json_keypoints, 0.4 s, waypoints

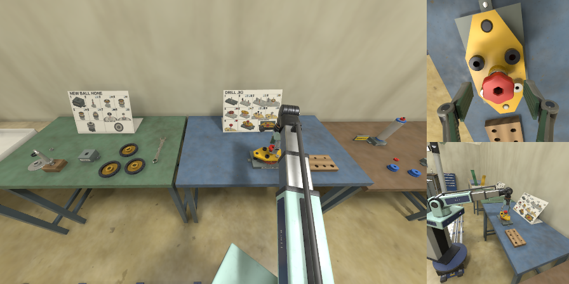R 665 242 126, 0 0 -100, 91 42 -1, 70. Base. Camera 22 216 716, 58 40 -71, 56 -83 0
{"arm": {"points": [665.1, 242.7, 245.6, 623.8, 223.4, 125.9, 705.4, 261.3, 125.4]}, "base": [0.0, 0.0, 0.000]}

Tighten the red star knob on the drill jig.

{"arm": {"points": [665.0, 243.5, 245.6, 659.1, 198.2, 125.9, 671.9, 287.3, 125.4]}}
